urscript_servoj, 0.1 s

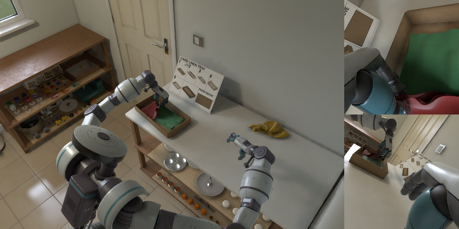R joints 101 58 -57 84 128 -63 -61, 814 -281 939, 13 42 -90, 26 86 44, 100, tips 21 -2 153, 30 118 154, 6 118 154. L joints 95 50 -43 79 79 -88 -31, 829 404 864, -14 18 -97, -62 75 22, 1, tips 22 -43 154, 30 -64 155, 5 -66 155. Torso joints 309. Base. Camera -128 -816 2293, 47 53 -71, 71 -70 -6
servoj([1.7542, 1.0135, -0.9944, 1.4635, 2.2358, -1.0958, -1.0637]) # right
rq_move(41) # right
set_thumb([0.021, -0.002, 0.153]) # right
set_index([0.030, 0.118, 0.154]) # right
set_middle([0.006, 0.118, 0.154]) # right
servoj([1.6665, 0.8703, -0.7427, 1.3841, 1.3739, -1.5409, -0.5393]) # left
rq_move(252) # left
set_thumb([0.022, -0.043, 0.154]) # left
set_index([0.030, -0.064, 0.155]) # left
set_middle([0.005, -0.066, 0.155]) # left
set_torso([0.309])
set_base([0.000, 0.000, 0.0000])

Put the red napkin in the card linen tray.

rq_move(42) # right
servoj([1.6633, 0.8644, -0.7448, 1.3782, 1.3682, -1.5337, -0.5418]) # left
rq_move(255) # left
set_thumb([0.022, -0.060, 0.150]) # left
set_index([0.029, -0.053, 0.151]) # left
set_middle([0.006, -0.062, 0.153]) # left
